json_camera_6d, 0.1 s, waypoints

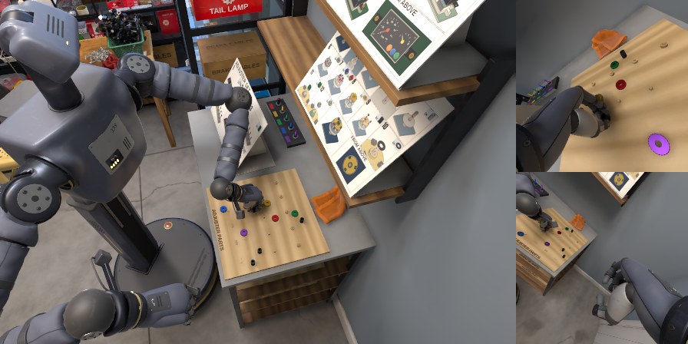R -173 295 689, 1 58 81, 93 -31 21, 11, tips 17 28 107, 17 66 108, 6 43 74, -10 40 66, -21 39 60. L -18 139 1198, 0 58 81, -88 38 -27, 6, tips 15 -38 125, 24 -60 126, 6 -58 126, -10 -40 63, -21 -40 56. Base. Camera 1082, -1 -58 -81
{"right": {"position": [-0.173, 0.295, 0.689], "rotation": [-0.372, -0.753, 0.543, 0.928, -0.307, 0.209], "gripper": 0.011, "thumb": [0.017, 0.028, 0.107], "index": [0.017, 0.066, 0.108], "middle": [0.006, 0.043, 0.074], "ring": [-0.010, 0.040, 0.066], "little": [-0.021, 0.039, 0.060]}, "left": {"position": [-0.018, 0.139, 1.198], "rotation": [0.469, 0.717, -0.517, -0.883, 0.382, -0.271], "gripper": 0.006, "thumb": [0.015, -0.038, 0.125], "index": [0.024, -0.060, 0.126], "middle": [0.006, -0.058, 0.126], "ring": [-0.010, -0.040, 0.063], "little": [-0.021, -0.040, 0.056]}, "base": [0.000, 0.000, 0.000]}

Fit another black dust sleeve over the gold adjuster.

{"right": {"position": [-0.174, 0.295, 0.689], "rotation": [-0.381, -0.745, 0.548, 0.924, -0.315, 0.214], "gripper": 0.012, "thumb": [0.017, 0.028, 0.107], "index": [0.017, 0.066, 0.108], "middle": [0.006, 0.043, 0.073], "ring": [-0.010, 0.040, 0.066], "little": [-0.021, 0.039, 0.059]}, "left": {"position": [0.008, 0.099, 1.164], "rotation": [0.469, 0.717, -0.517, -0.883, 0.382, -0.271], "gripper": 0.000, "thumb": [0.016, -0.046, 0.122], "index": [0.023, -0.055, 0.125], "middle": [0.006, -0.054, 0.124], "ring": [-0.010, -0.040, 0.058], "little": [-0.021, -0.041, 0.053]}, "base": [0.000, 0.000, 0.000]}
